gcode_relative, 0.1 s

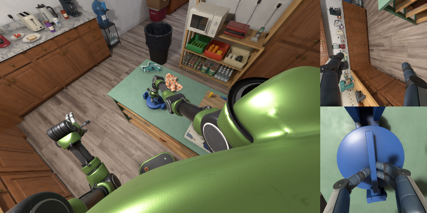R 636 -237 63, 6 -7 -100, 50 -86 9, 8, tips 0 -13 144, 12 11 146, -12 11 146. L 561 349 275, 79 21 -58, -56 -15 -82, 126, tips 0 75 145, 12 -74 147, -12 -74 147. Base. Camera 96 -30 944, 45 -22 -87, -43 -90 0

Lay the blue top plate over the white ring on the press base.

T1 G91 G1 X0.3 Y-0.1 Z-0.8 A0.0 B0.0 C0.0 S0.0
T1 M100 (thumb) 0.0 -10.5 6.0
T1 M100 (index) 0.0 10.0 5.5
T1 M100 (middle) 0.0 9.4 5.0
